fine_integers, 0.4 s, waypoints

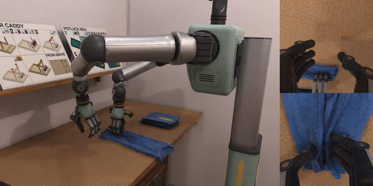R 545 -6 825, 0 0 -100, 1 100 0, 29, tips 0 -30 145, 23 16 147, 0 17 147, -23 16 147. L 556 246 910, 0 -20 -98, 100 0 0, 45, tips 0 32 145, 23 -31 147, 0 -31 147, -23 -31 146. Base. Camera -178 1139 1363, 45 -86 -22, -88 -47 4
54537,-631,82544,-83,-31405,-55,2851,0,-2968,14523,2303,1604,14726,0,1653,14732,-2303,1597,14718,55595,24574,91048,21107,21126,-2129,4529,0,3221,14456,2303,-3081,14657,0,-3078,14681,-2303,-3079,14650,0,0,0

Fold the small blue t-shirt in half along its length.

54486,-1512,82284,-82,-31422,-171,338,0,-2279,14492,2303,831,14627,0,876,14632,-2303,917,14616,55594,24571,91045,21112,21130,-2124,4512,0,3235,14450,2303,-3134,14684,0,-3067,14687,-2303,-3134,14676,2,-1,0
